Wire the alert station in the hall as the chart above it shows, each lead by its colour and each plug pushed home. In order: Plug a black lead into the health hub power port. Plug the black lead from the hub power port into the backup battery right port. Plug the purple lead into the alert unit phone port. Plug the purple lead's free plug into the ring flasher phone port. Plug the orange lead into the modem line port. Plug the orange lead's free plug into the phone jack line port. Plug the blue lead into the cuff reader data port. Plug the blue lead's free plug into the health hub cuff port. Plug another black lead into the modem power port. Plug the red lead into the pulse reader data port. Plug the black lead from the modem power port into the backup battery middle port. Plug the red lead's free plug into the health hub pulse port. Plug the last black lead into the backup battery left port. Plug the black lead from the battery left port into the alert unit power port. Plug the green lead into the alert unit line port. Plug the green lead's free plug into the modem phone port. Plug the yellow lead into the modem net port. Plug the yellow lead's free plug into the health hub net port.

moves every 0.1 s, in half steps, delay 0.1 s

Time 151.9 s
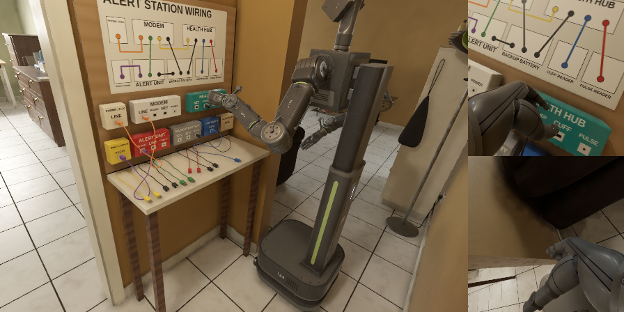C526 R618643595439533428462568563081t513490603i518589604m503589605r489590602l476588586e705567582 L477570552494529596595531497017t512481604i513440605m505463562r492466556l482467550e539579447

B499540500
B499529500
B500517501
hold
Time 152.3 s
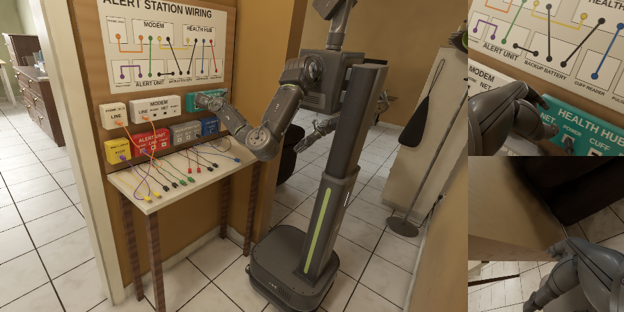C526 R606642581439533428462568563081t513490603i518589604m503589605r489590602l476588586e693567568 L464570538494529596595530497017t512481604i513440605m505463562r492466556l482467550e527580434

hold
hold
hold
hold
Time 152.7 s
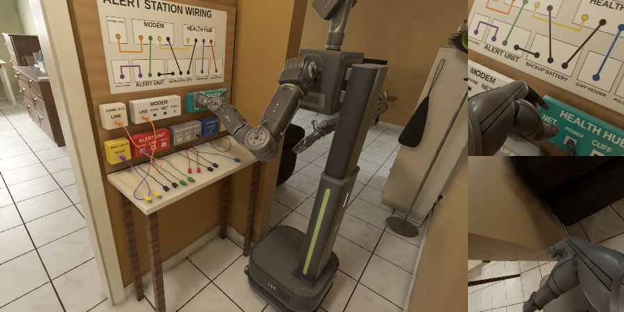C526 R606643581439532428462568563081t513490603i518589604m503590605r489590602l476588586e692567567 L464569538494529595595531497017t512481604i513440605m505463562r492466556l482467550e527580433

hold
hold
hold
L523500527496514506500
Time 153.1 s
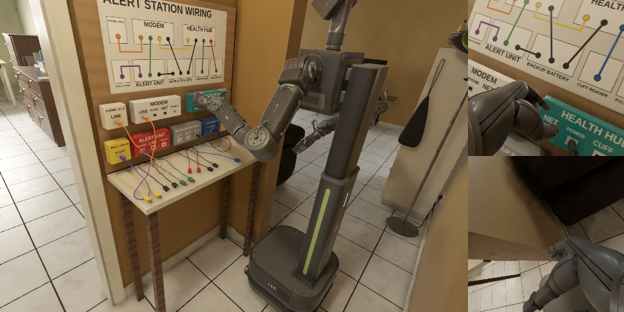C526 R605643580439533428462568563081t513490603i518589604m503589605r489590602l476588586e692567567 L464570537494529596595531497017t512481604i513440605m505463562r492466556l482467550e527579433

L547502553493528514500
L572504574490544522500
L595506584490556527500
L615508581490564531500
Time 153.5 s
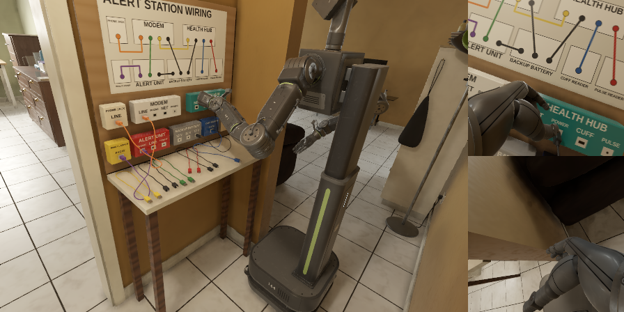C526 R605643580439533428462568563081t513490603i518589604m503589605r489590602l476588586e692567567 L471570546505532595591537482017t512481604i513440605m505463562r492466556l482467550e521577434

L628510570491568533500
L637514553491568533500
L640520536493568532500
L639534514493568528500
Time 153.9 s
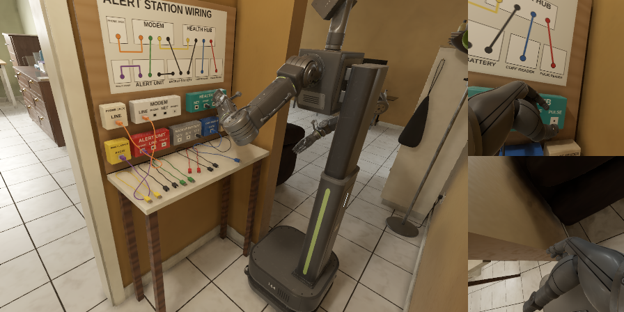C526 R605643580439533428462568563081t513490603i518589604m503589605r489590602l476588586e692567567 L494572560534542584568551447017t512481604i513440605m505463562r492466556l482467550e506566438

L632552493491568524500
L603580465486564518500e454442528
L567602440480558514500
L525612417475556512500
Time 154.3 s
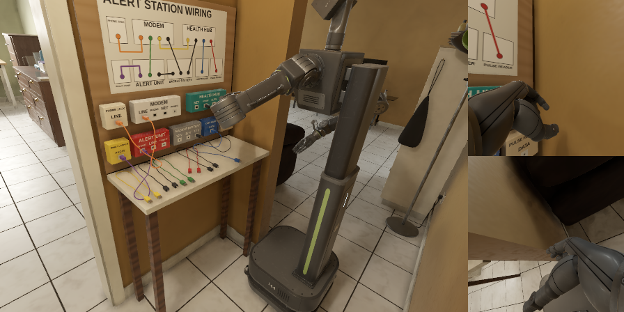C526 R605643580439533428462568563081t513490603i518589604m503589605r489590602l476588586e692567567 L518582560557552563533556424017t512481604i513440605m505463562r492466556l482467550e496556444

L494610403473554513500
L467602396468554513500
L453598394466556512500
L446596399461556512500
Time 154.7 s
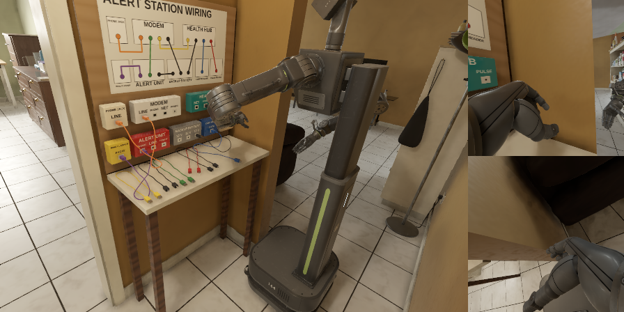C526 R605643580439533428462568563081t513490603i518589604m503589605r489590602l476588586e692567567 L520602544569564533502544410017t512481604i513440605m505463562r492466556l482467550e492549445

L446598408457556511500
L451590424456554514500
L455580437458552515500
L464562451464544513500
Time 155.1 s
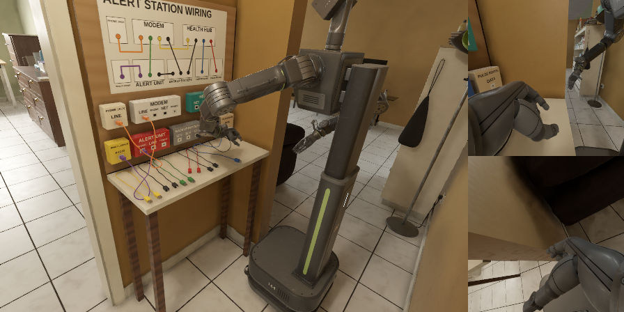C526 R605643580439533428462568563081t513490603i518589604m503589605r489590602l476588586e692567567 L511620525569572493468521407017t512481604i513440605m505463562r492466556l482467550e489549454

L471546461470534512500
L482526475482522508500
hold
L498502496496504502500
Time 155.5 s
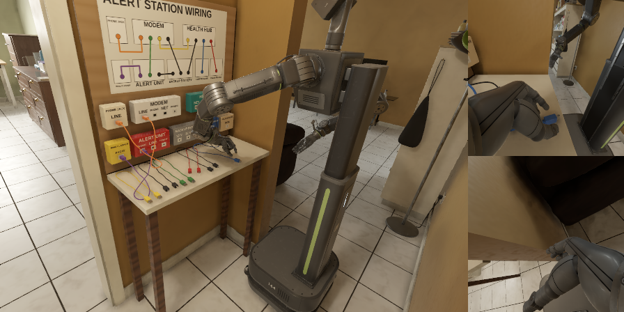C526 R605643581439533428462568563081t513490603i518589604m503589605r489590602l476588586e692567567 L505629517560572465448502415017t512481604i513440605m505463562r492466556l482467550e487551464

hold
hold
hold
hold
hold
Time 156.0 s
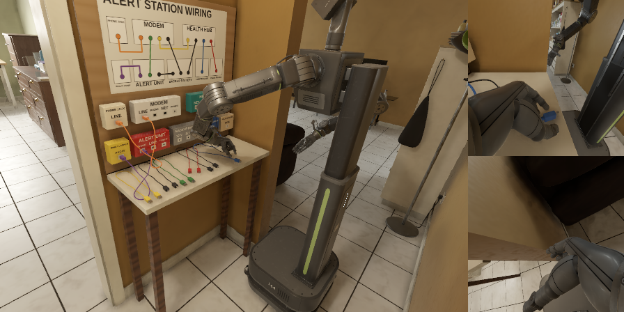C526 R605643580439533428462568563081t513490603i518589604m503589605r489590602l476588586e692567567 L504630517559571463446500416017t512481604i513440605m505463562r492466556l482467550e487551465

L504498498
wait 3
L513510505501498502500
L526520512501494502500
L533526518502492504500
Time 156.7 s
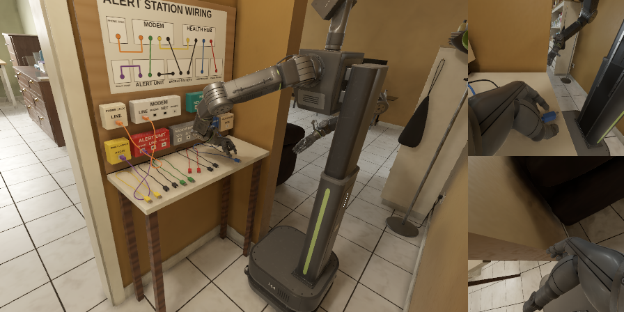C526 R605643580439533428462568563081t513490603i518589604m503589605r489590602l476588586e692567567 L505630517559571463447500415017t512481604i513440605m505463562r492466556l482467550e487552465

L530526517502492504500
L520528510
L509528505
L501522502
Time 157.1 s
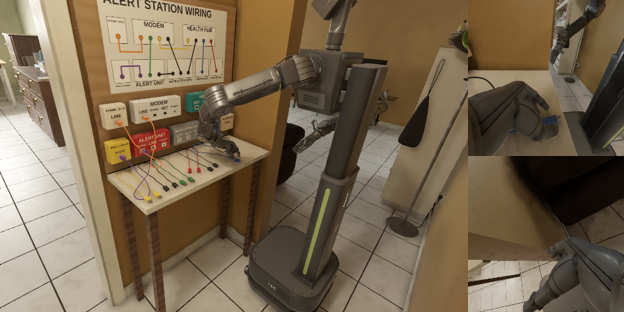C526 R605643580439533428462568563081t513490603i518589604m503589605r489590602l476588586e692567567 L510635520560573466450500413017t512481604i513440605m505463562r492466556l482467550e488554466

L500516500t501497500i500503500
Lt501495500i500505500
L501504497i500505500
L503502496t500496500i500505500
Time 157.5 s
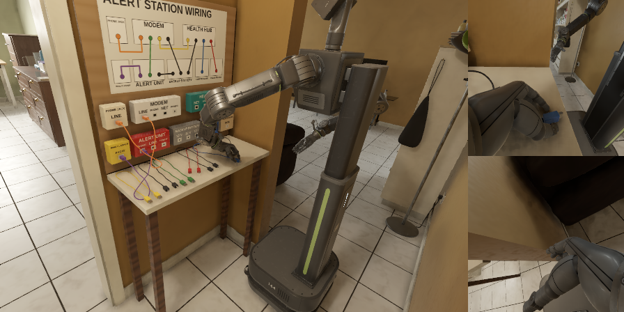C526 R605643580439533428462568563081t513490603i518589604m503590605r489590602l476588586e692567567 L510639520560573466451500413013t513479604i513442605m505463562r492466556l482467550e489557467

Lt500496500i500505500
L504500498i500505500
L504500498t500496500i501506500
L504498498t500496500i501506500
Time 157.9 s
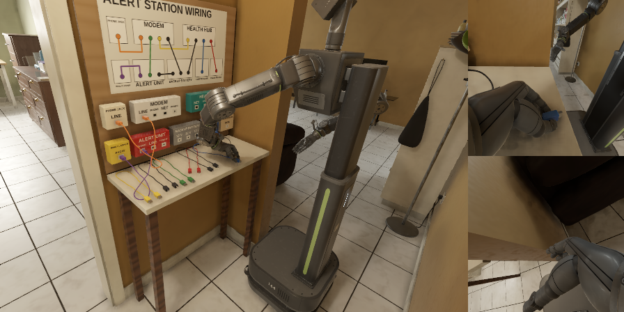C526 R605643580439533428462568563081t513490603i518589604m503589605r489590602l476588586e692567567 L510639520560573466451500413006t513474604i513448606m505463562r492466556l482467550e489557467

L503492496t499500500i500503500
L501484497t500494498i501507497m500500499r500500499l500500499
L502474499t501488496i502512495m500500497r500500497l500500498
L500464500t502483494i503515493l501500498
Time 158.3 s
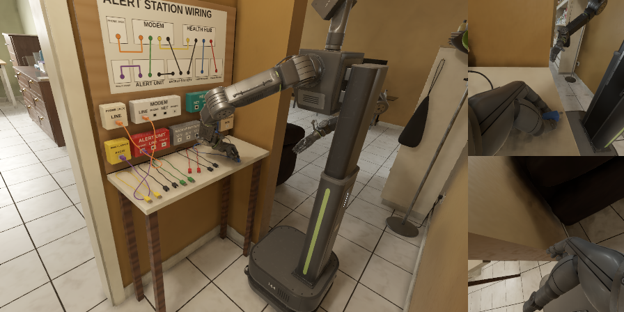C526 R605643580439533428462568563081t513490603i518589604m503589605r489590602l476588586e692567567 L511638520559573466451500413004t512474605i513451606m505463562r492466556l482467550e489556466

L500458500i502514494m500500497l501500498
L499468498i502514494m500500497r500500498l501499498
Lr500500498
Lm500500497r500500498l500500498
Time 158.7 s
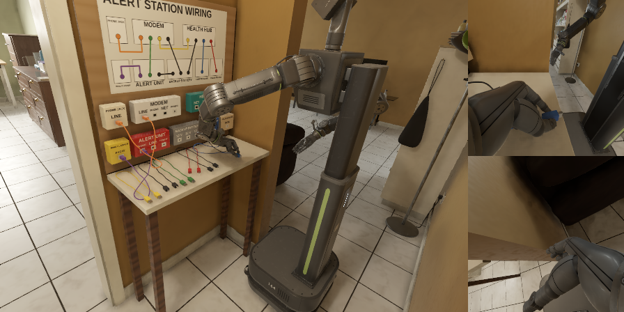C526 R605643580439533428462568563081t513490603i518589604m503589605r489590602l476588586e692567567 L510632520559573466451500413002t513472604i513452605m505463558r492466553l483467547e487552464

hold
Lm500500498r500500498l500500498
Lm500500498r500500498
hold
L502496499502496499500m500500498r500499498l500499498
L500480500505484496500
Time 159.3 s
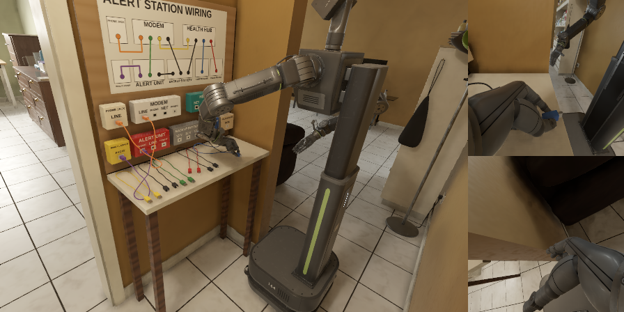C526 R605643580439533428462568563081t513490603i518589604m503589605r489590602l476588586e692567567 L510631520560573466451500413002t513472604i513452605m505463554r492466549l482466544e487552464

L496462500508466489500
L482444495510448484500
L467432487512434483500t503484494m500499499r499499499
L452426478509424482500
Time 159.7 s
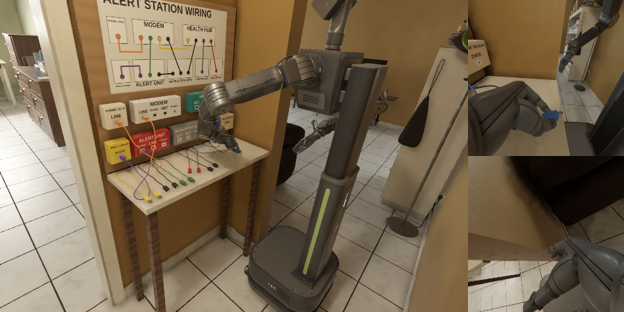C526 R605643581439533428462568563081t513490603i518589604m503589605r489590602l476588586e692567567 L510626521568571480467506406002t513472604i513452605m505463553r492465548l482465543e488550455

L442426470508418483500
L437428465505416482500
L437430465502418481500
L438434467500418480500
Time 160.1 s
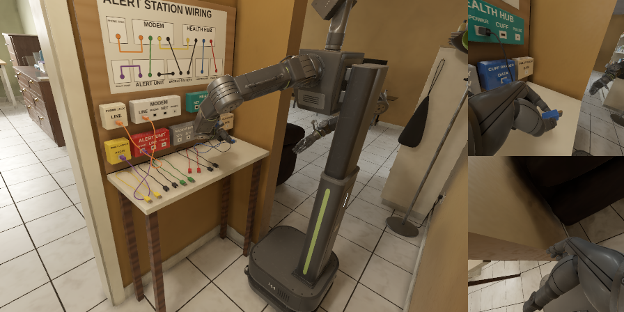C526 R605643580439533428462568563081t513490603i518589604m503589605r489590602l476588586e692567567 L500612517575563520516511402002t514472604i513451605m506462552r491464547l482465543e495541436

L436434468498418481500
L437434470495418480500t501485495i503515494
L439432469494418478500
L443428467493418475500
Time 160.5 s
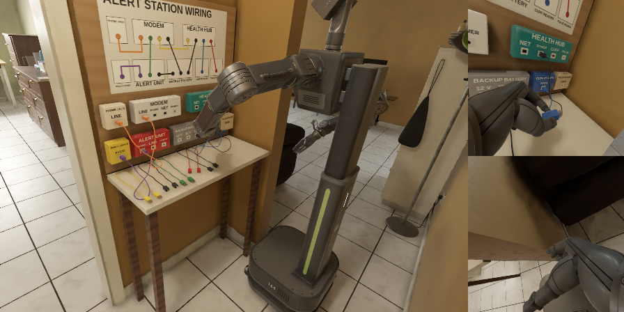C526 R605643580439533428462568563081t513490603i518589604m503589605r489590602l476588586e692567567 L488600513562556555564506423002t514471604i513451605m506462552r491464547l482465543e503529423

L446426466490420474500e564450448
L450426468489422472500
L451430475491424467500
L451440485492428460500
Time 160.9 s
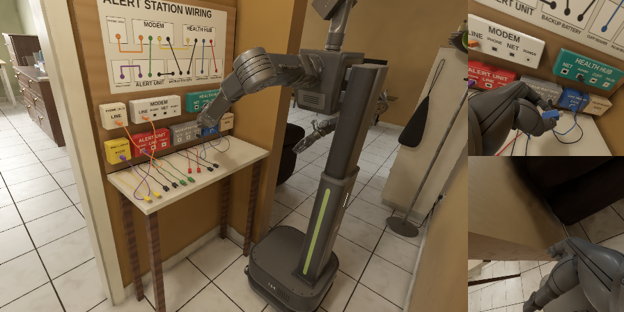C526 R605643580439533428462568563081t513490603i518589604m503589605r489590602l476588586e692567567 L476586507536552578593489465002t513471604i515451605m506462552r491464547l482465543e515519414

L449452500493434452500
L450462506495442447500
L455470508498450444500
L463472502500458443500
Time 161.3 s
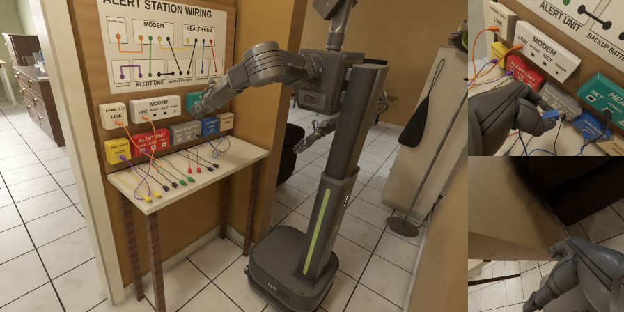C526 R605643580439533428462568563081t513490603i518589604m503589605r489590602l476588586e692567567 L467577506515548586592461506002t513471604i515451605m506462552r491464547l482465543e517515412

L471470498504466443500
L476470496507476448500t503485495i501516494
L480474494507482455500
L483478492509488463500
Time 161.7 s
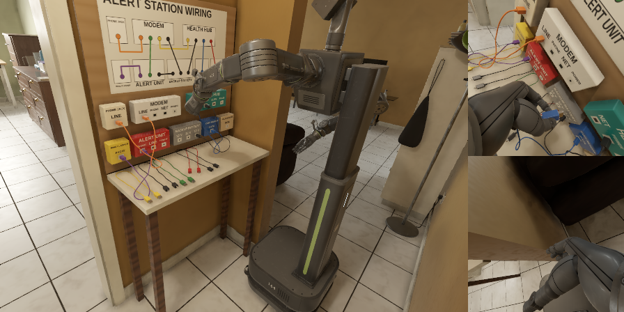C526 R605643580439533428462568563081t513490603i518589604m503589605r489590602l476588586e692567567 L460572506511542590569431524002t513471604i514451605m506462552r491464547l482465543e514514415

L488482493508492470500
L494490496507496481500
L497496499
L500498500
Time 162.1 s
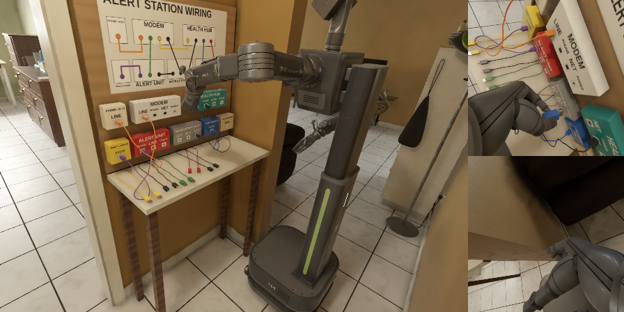C526 R605643580439533428462568563081t513490603i518589604m503589605r489590602l476588586e692567568 L458568505513535593552418524002t514472604i513451606m506462552r491464547l482465543e513516415

hold
hold
B500499500
B500493500
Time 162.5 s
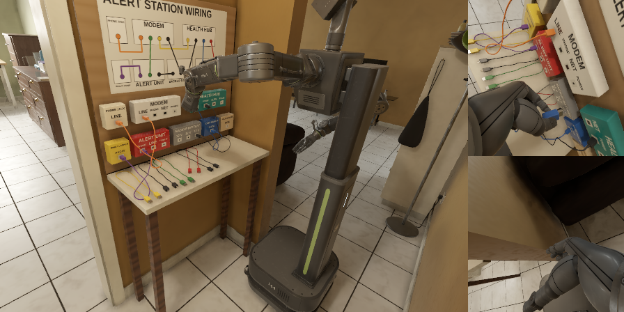C526 R605643580439533428462568563081t513490603i518589604m503589605r489590602l476588586e692567568 L457568505513535593551417524002t514472604i513451606m506462552r491464547l482465543e513516415

B500484500
B500473500
B500463500
B501454500
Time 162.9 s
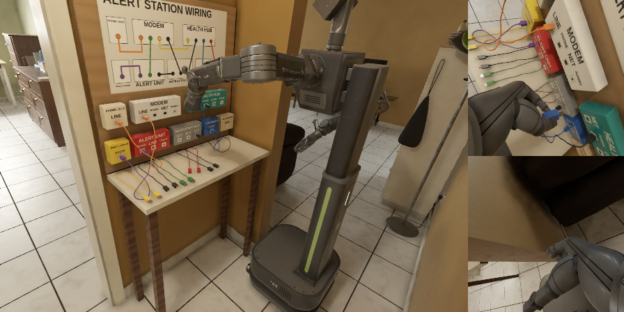C526 R609642585439533428462568563081t513490603i518589604m503589605r489590602l476588586e697567572 L461569509513534593551417523002t514472604i513451606m506462552r491464547l482465543e518516420

B501448499
B501442499
B500438500
B500435500
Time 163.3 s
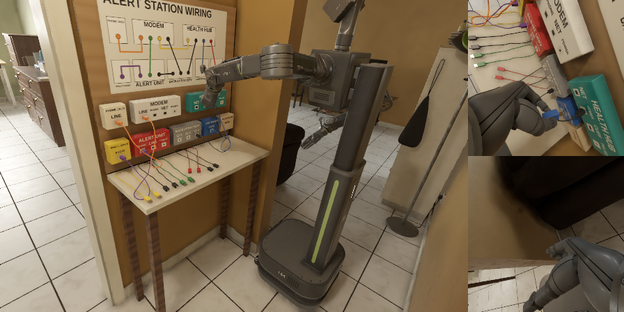C526 R624643602439533428462568563081t513490603i518589604m503589605r489590602l476588586e711567589 L476568527514535593551417523002t514472604i513451606m506462552r491464547l482465543e532516437

B501434499
B501435499
B500438500
B500442500
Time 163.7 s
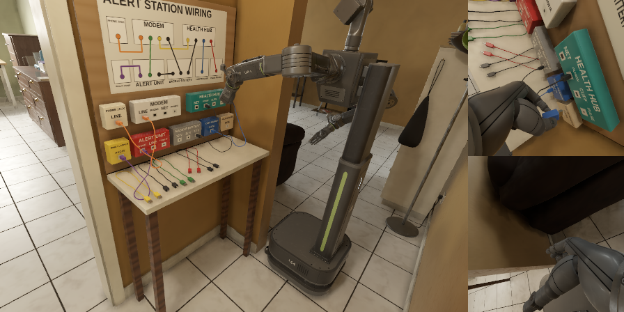C526 R644643623439533428462568563081t513490603i518589604m503589605r489590602l476588586e731567610 L496568548514535593551417523002t514472604i513451606m506462552r491464547l482465543e551516458

B501448499
B501455499
B500463500
Lt501485495 B500473500
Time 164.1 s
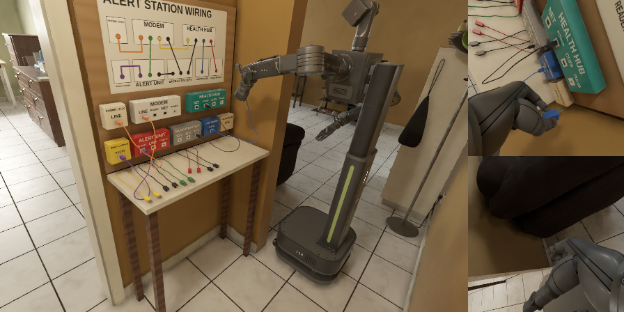C526 R660643641438532428462568563081t513490603i518589604m503590605r489590602l476588586e746567627 L512568566514535593552418523002t514472604i513451606m506462552r491464547l482465543e566516476

B500483500
hold
hold
hold
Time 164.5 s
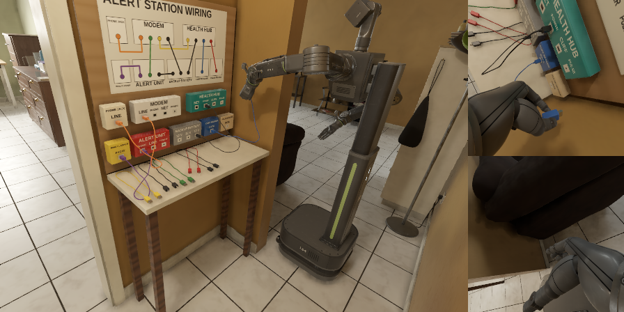C526 R665643647438532428462568563081t513490603i518589604m503590605r489590602l476588586e752567633 L517568572514535593552418524002t514472604i513451606m506462552r491464547l482465543e572516482

hold
hold
hold
hold
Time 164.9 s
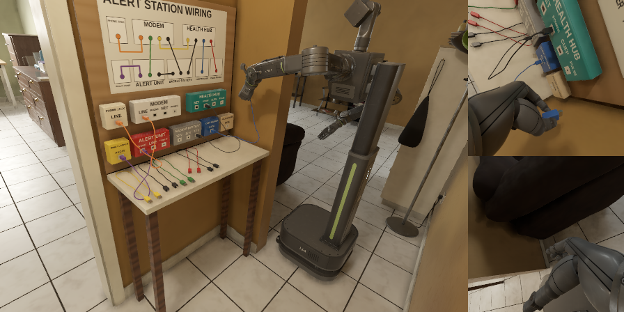C526 R665643646439533428462568563081t513490603i518589604m503589605r489590602l476588586e752567633 L516568571514535593551417523002t514472604i513451606m506462552r491464547l482465543e572516482

hold
hold
hold
L489506481499496489500
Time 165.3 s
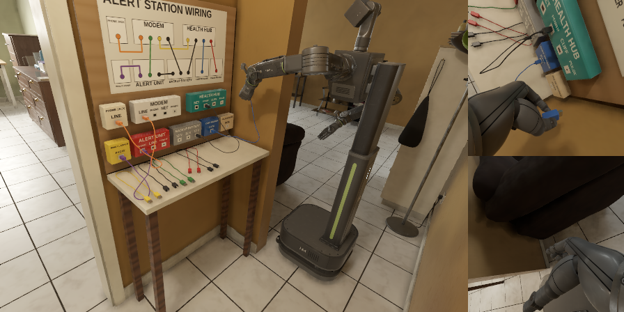C526 R665643646439533428462568563081t513490603i518589604m503589605r489590602l476588586e752567633 L516568571514535593551417523002t514472604i513451606m506462552r491464547l482465543e572516482

L476512458501494478500
L458514429502488471500
L448516414503486468500
L456528419510490456500
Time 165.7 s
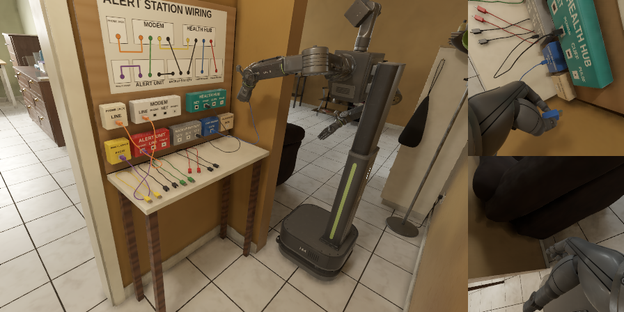C526 R665643647439533428462568563081t513490603i518589604m503589605r489590602l476588586e752567633 L513570565514533593541412525002t514472604i513451606m506462552r491464547l482465543e572516482

L464540442521498446500
L450544484530498451500t500485495
L427542519530494466500
L419542540523488478500
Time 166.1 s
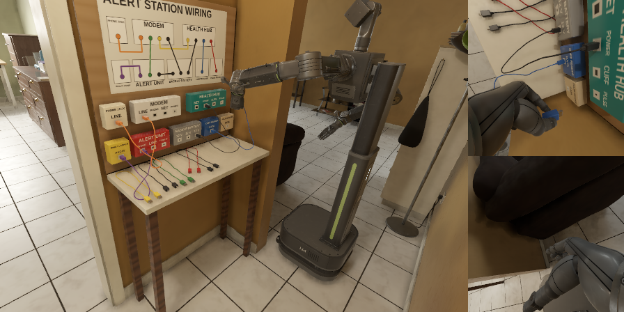C526 R665643646439533428462568563081t513490603i518589604m503589605r489590602l476588586e752567633 L504576553518517597512402515002t514472604i513451606m506462552r491464547l482465543e566522486

L425540546514488487500
L439530544506490495500
L452516540
L472506526
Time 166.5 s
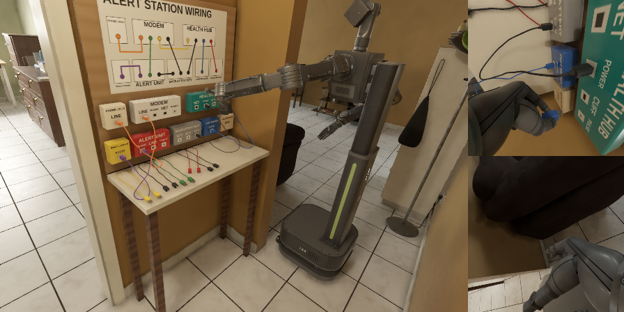C526 R664643646439533428462568563081t513490603i518589604m503589605r489590602l476588586e752567633 L490583560514503599500400503002t513472604i513451606m506462552r491464547l482465543e555534499

L488502512499498503500
Li503517493
hold
hold
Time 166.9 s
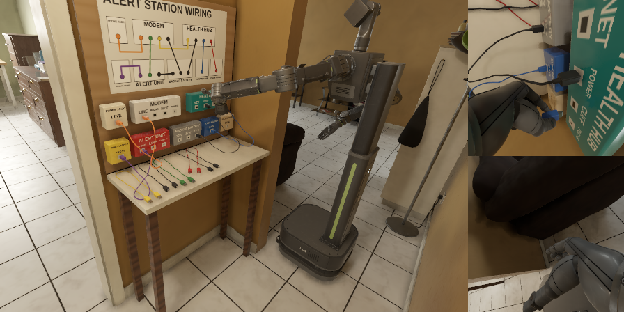C526 R665643647439533428462568563081t513490603i518589604m503589605r489590602l476588586e752567633 L486584564512503599501400503002t513472604i513451606m506462552r491464547l482465543e552537504

hold
hold
L500498500
L488496503493494499500
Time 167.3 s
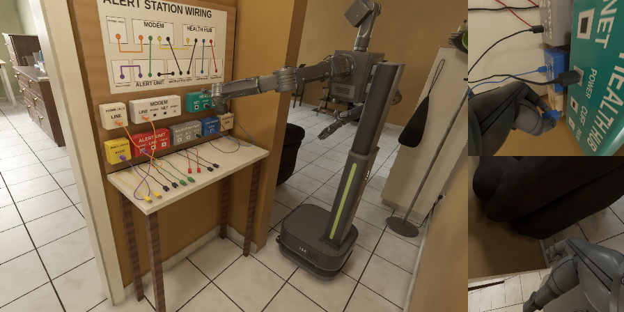C526 R665643646439533428462568563081t513490603i518589604m503589605r489590602l476588586e752567633 L486584564512504599501400503002t513472604i513451606m506462552r491464547l482465543e552536503

L475496507486490498500
L474496510486490498500
L481498511
L491498509
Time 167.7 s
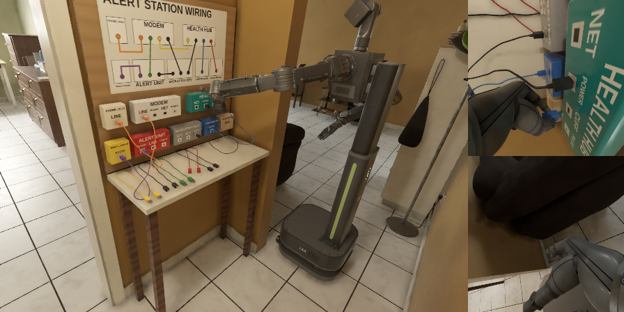C526 R665643646439533428462568563081t513490603i518589604m503589605r489590602l476588586e752567633 L482583565508510599500400510002t512472604i513451606m506462552r491464547l482465543e551537506

hold
hold
hold
hold
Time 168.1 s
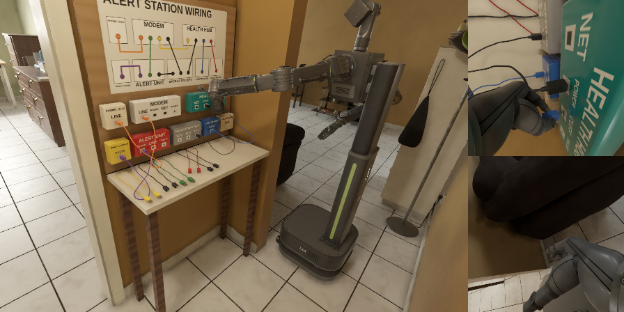C526 R665643646439533428462568563081t513490603i518589604m503589605r489590602l476588586e752567633 L481584566507511599500401511002t512472604i513451606m506462552r491464547l482465543e550537508

hold
hold
hold
hold
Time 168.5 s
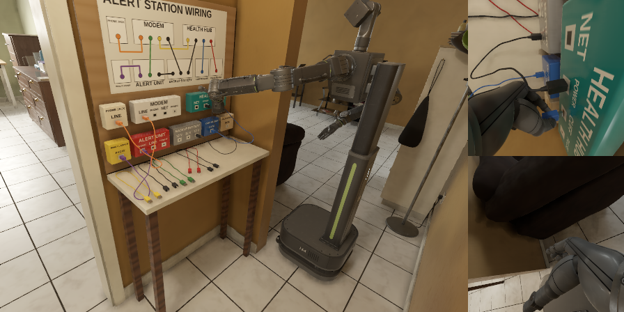C526 R665643646439533428462568563081t513490603i518589604m503590605r489590602l476588586e752567633 L481584566507511599500401511002t512472604i513451606m506462552r491464547l482465543e550537508

L503498501500502500500
L501498502
L497498504
L495498504
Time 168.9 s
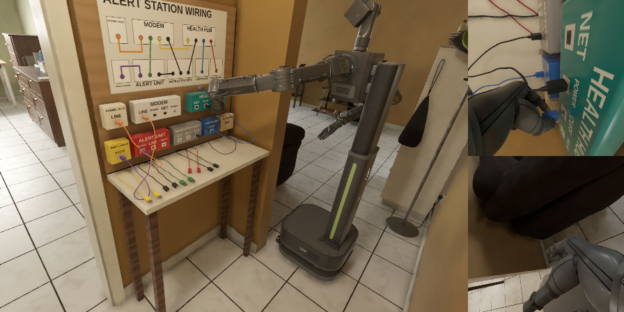C526 R665643646439533428462568563081t513490603i518589604m503589605r489590602l476588586e752567633 L481584566508511599500401511002t512472604i513451606m506462552r491464547l482465543e550537508

L496498506497500499500
L496496506496500495500
L497496508496500495500
hold
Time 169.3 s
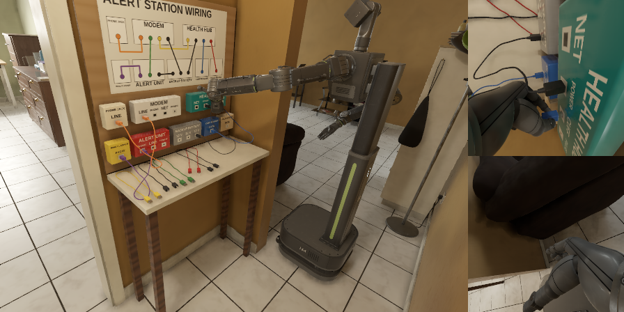C526 R665643646439533428462568563081t513490603i518589604m503589605r489590602l476588586e752567633 L480584566508512599498401512002t511471604i513451606m506462552r491464547l482465543e549538510

hold
hold
L505496502
L508498498
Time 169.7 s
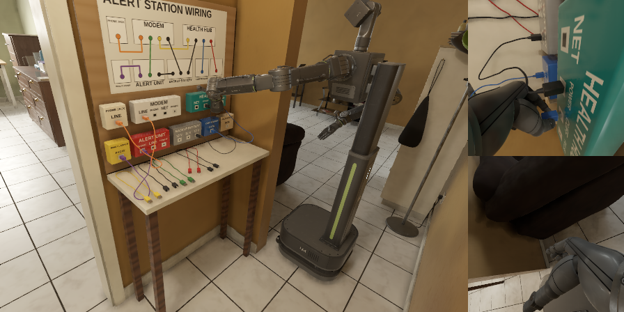C526 R665643646439533428462568563081t513490603i518589604m503589605r489590602l476588586e752567633 L479584566508513599497401513002t511471604i513451606m506462552r491464547l482465543e548538511

L508500498
hold
L503500501
L502500504
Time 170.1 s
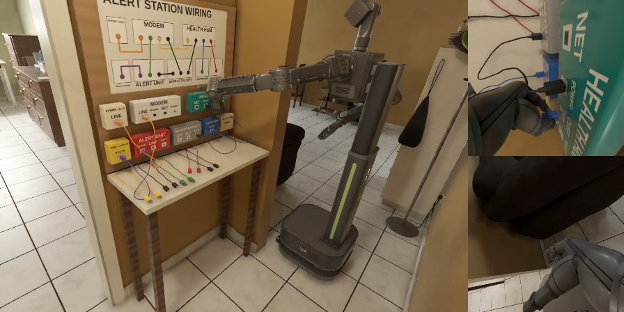C526 R665643647439533428462568563081t513490603i518589604m503589605r489590602l476588586e752567633 L480584566508513599497401513002t512472604i514452606m506462552r491464547l482465543e549537510

L498498505
L496498506
L496498506t504484494
hold
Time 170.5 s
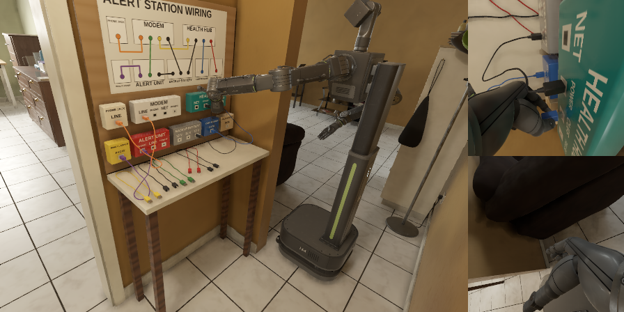C526 R665643646439533428462568563081t513490603i518589604m503589605r489590602l476588586e752567633 L480584566508513599497401513002t511471604i514452606m506462552r491464547l482465543e549538511

hold
hold
L497496508499500494500t505484494i503518492
L495496509499500487500t505483494i503519492
